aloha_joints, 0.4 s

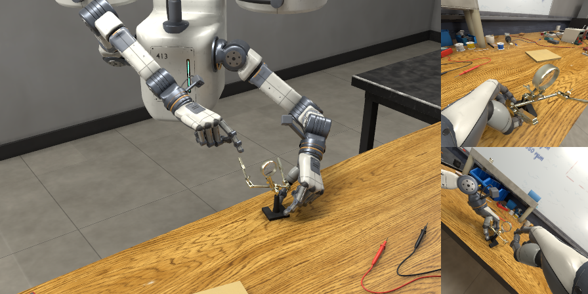R joints 130 -6 -133 89 1 -4 143, 464 203 136, 18 32 -93, 49 79 37, 0, tips 33 78 94, 28 110 121, 5 41 64, -10 38 59, -22 37 55. L joints 5 52 14 95 66 -59 35, 496 368 20, 30 -55 -78, -88 -47 -1, 17, tips 15 -25 124, 14 -70 125, 6 -45 63, -10 -42 56, -22 -42 51. Torso joints 410. Camera 1614 424 761, -87 -16 -46, -18 98 -2
[0.081, 0.906, 0.246, 1.665, 1.155, -1.035, 0.605, 0.18, 0.015, -0.025, 0.124, 0.014, -0.070, 0.125, 0.006, -0.045, 0.063, -0.010, -0.042, 0.056, -0.022, -0.042, 0.051, 2.267, -0.106, -2.321, 1.554, 0.010, -0.066, 2.504, 0.00, 0.033, 0.078, 0.094, 0.028, 0.110, 0.121, 0.005, 0.041, 0.064, -0.010, 0.038, 0.059, -0.022, 0.037, 0.055, 0.410]

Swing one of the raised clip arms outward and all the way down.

[0.084, 0.900, 0.233, 1.670, 1.150, -1.040, 0.615, 0.03, 0.017, -0.050, 0.115, 0.019, -0.044, 0.116, 0.006, -0.045, 0.063, -0.010, -0.041, 0.057, -0.022, -0.042, 0.051, 2.262, -0.106, -2.321, 1.554, 0.009, -0.069, 2.502, 0.00, 0.033, 0.079, 0.095, 0.028, 0.110, 0.121, 0.005, 0.041, 0.064, -0.010, 0.038, 0.059, -0.022, 0.038, 0.055, 0.410]
